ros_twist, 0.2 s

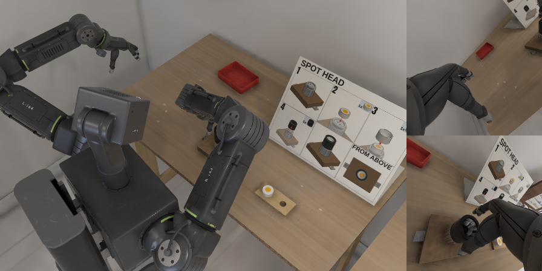R 462 119 118, 1 0 -100, 91 -42 1, 78, tips 13 -7 104, 19 82 106, 5 86 105, -8 34 56, -18 33 50. L 329 461 247, 0 0 -100, -100 0 0, 81, tips 13 10 103, 18 -89 104, 3 -90 105, -11 -90 102, -24 -88 86. Base. Camera -114 -587 1156, 37 53 -76, 78 -62 -5

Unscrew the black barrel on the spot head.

right_twist: {linear: {x: 0.002, y: -0.005, z: -0.036}, angular: {x: 0.00, y: 0.00, z: 0.00}}
right_gripper: {position: 0.079}
right_thumb: {thumb_x: 0.000, thumb_y: 0.000, thumb_z: 0.000}
right_index: {index_x: 0.000, index_y: 0.000, index_z: 0.000}
right_middle: {middle_x: 0.000, middle_y: 0.000, middle_z: 0.000}
right_ring: {ring_x: 0.000, ring_y: 0.000, ring_z: 0.000}
right_little: {little_x: 0.000, little_y: 0.000, little_z: 0.000}
left_twist: {linear: {x: 0.000, y: 0.000, z: 0.000}, angular: {x: 0.00, y: 0.00, z: 0.00}}
left_gripper: {position: 0.081}
left_thumb: {thumb_x: 0.000, thumb_y: 0.000, thumb_z: 0.000}
left_index: {index_x: 0.000, index_y: 0.000, index_z: 0.000}
left_middle: {middle_x: 0.000, middle_y: 0.000, middle_z: 0.000}
left_ring: {ring_x: 0.000, ring_y: 0.000, ring_z: 0.000}
left_little: {little_x: 0.000, little_y: 0.000, little_z: 0.000}
cmd_vel: {linear: {x: 0.000, y: 0.000}, angular: {z: 0.00}}
